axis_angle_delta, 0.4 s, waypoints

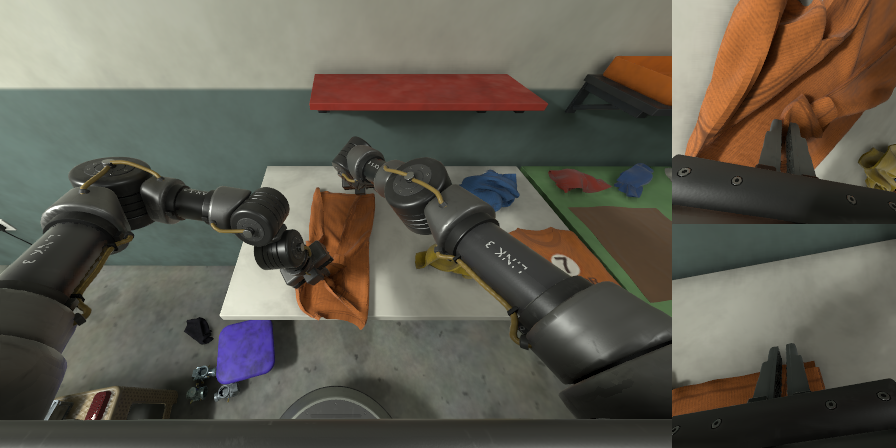R 796 -100 836, 61 -23 -76, -12 -97 20, 8. L 446 33 832, 27 -34 -90, 44 -79 43, 8. Base. Head 0 49. Camera 129 0 1392, 66 0 -75, 0 -100 0

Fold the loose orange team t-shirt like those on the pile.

right position: 0.0 0.9 -0.1; rotation: 0.99 0.14 -0.01 1.8; gripper: 1.8
left position: 0.2 0.6 0.1; rotation: -0.03 0.99 -0.15 0.1; gripper: 1.8
base: 0.0 0.0 0.0
